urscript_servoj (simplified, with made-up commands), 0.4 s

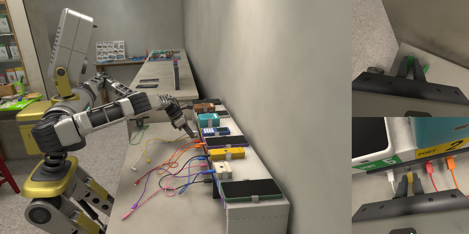R joints 100 -18 -116 57 80 -66 85, 548 136 62, 53 -3 -85, -5 -100 0, 15. L joints 114 87 -134 131 60 -98 144, 278 438 17, -6 49 -87, 99 12 0, 15. Torso joints 329. Base. Camera 393 -988 610, 7 93 -37, 99 -10 -6
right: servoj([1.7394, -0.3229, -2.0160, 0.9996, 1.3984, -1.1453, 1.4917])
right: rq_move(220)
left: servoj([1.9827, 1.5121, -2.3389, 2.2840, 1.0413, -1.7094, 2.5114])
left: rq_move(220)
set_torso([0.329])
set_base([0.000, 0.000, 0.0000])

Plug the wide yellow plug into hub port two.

right: servoj([1.7352, -0.3313, -2.0199, 0.9818, 1.3940, -1.1484, 1.4924])
right: rq_move(255)
left: rq_move(255)
set_base([0.000, 0.000, -0.0002])
